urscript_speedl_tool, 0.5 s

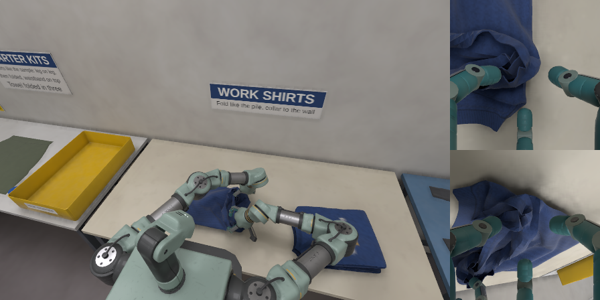R -2 971 586, -46 83 32, -87 -49 0, 56, tips 0 -35 147, 31 18 146, -31 18 146. L 42 972 781, -29 86 43, -15 -48 86, 55, tips 0 35 146, 31 -18 147, -30 -18 147. Base. Camera 1045, -3 66 75, 100 4 0

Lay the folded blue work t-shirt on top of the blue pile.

speedl(in_tool([-0.028, 0.052, -0.060, 0.34, 0.30, -0.47]), a=5) # right
rq_move(193) # right
set_thumb([0.000, 0.021, -0.004]) # right
set_index([-0.023, -0.014, -0.006]) # right
set_middle([0.023, -0.014, -0.006]) # right
speedl(in_tool([0.028, 0.044, -0.064, 0.26, -0.35, 0.47]), a=5) # left
rq_move(185) # left
set_thumb([0.000, -0.007, 0.000]) # left
set_index([-0.008, 0.005, -0.002]) # left
set_middle([0.008, 0.007, -0.002]) # left
set_base([0.000, 0.000, 0.000])
